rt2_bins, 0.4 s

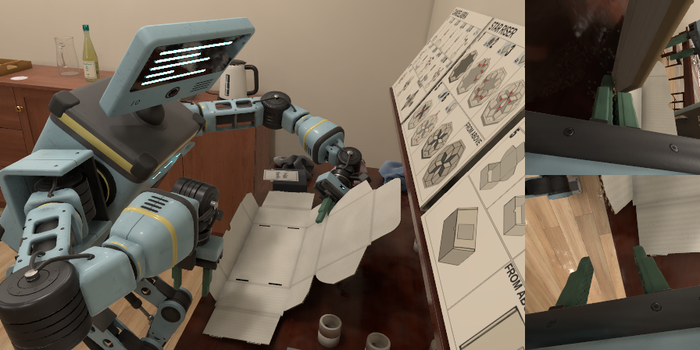R 338 -238 85, -7 0 -100, 100 1 -7, 50. L 577 73 101, -25 -86 -45, -75 -13 65, 3. Base. Camera 609 -874 669, -18 88 -43, 98 22 4

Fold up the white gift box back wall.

0 128 128 128 128 128 128 139 124 129 129 124 73 119 255 128 128 128
